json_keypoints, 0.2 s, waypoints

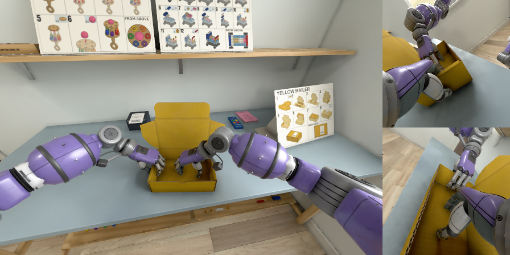R 512 -30 17, 0 0 -100, 31 95 0, 58, tips 15 8 124, 20 80 125, 4 81 125, -13 83 121. L 525 109 23, -1 -13 -99, 7 99 -13, 4, tips 17 -39 123, 20 -57 124, 4 -58 125, -13 -60 120. Base. Head -6 35. Camera 192 -9 478, 81 -8 -58, -10 -100 0
{"right": {"points": [511.4, -30.4, 137.2, 499.8, -67.2, 17.0, 524.2, 7.0, 17.3], "thumb": [14.6, 7.5, 124.2], "index": [20.5, 80.0, 124.7], "middle": [4.2, 81.3, 124.6], "ring": [-12.8, 83.0, 121.5]}, "left": {"points": [526.8, 124.5, 142.3, 526.0, 120.3, 21.8, 524.3, 96.7, 25.0], "thumb": [17.1, -39.0, 123.1], "index": [20.0, -57.5, 124.5], "middle": [4.1, -58.2, 124.7], "ring": [-12.8, -59.5, 120.4]}, "base": [0.0, 0.0, 0.000], "head": [-0.098, 0.619]}

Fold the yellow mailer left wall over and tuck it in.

{"right": {"points": [510.3, -29.4, 124.8, 497.6, -67.8, 5.5, 521.6, 5.4, 4.2], "thumb": [14.9, 11.7, 124.9], "index": [21.0, 84.3, 125.6], "middle": [4.0, 82.0, 125.6], "ring": [-12.7, 83.1, 121.5]}, "left": {"points": [528.2, 124.2, 147.8, 527.6, 117.7, 27.5, 526.1, 97.5, 30.3], "thumb": [22.1, -71.2, 106.9], "index": [19.7, -40.9, 117.9], "middle": [4.3, -49.3, 120.7], "ring": [-12.6, -57.1, 119.5]}, "base": [0.1, 0.0, 0.000]}
